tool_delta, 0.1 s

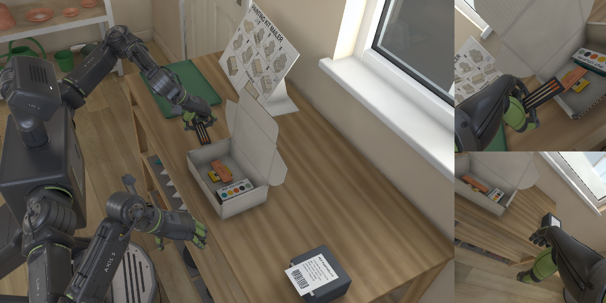R -99 891 570, 0 100 0, 94 0 34, 78, tips 15 1 124, 21 93 126, 4 93 126, -12 94 122, -27 93 108. L -71 928 1026, 0 100 0, -96 0 -29, 18, tips 18 -24 107, 17 -68 108, 6 -45 62, -10 -42 56, -22 -42 51. Base. Camera 1843, 2 71 70, 100 -2 0

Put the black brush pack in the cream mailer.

R500500500t500500500i500500500m500499500r500500500l500502500 L557482500500500491485t500494498i501507498m500500500r499501501l500500500 B500500500
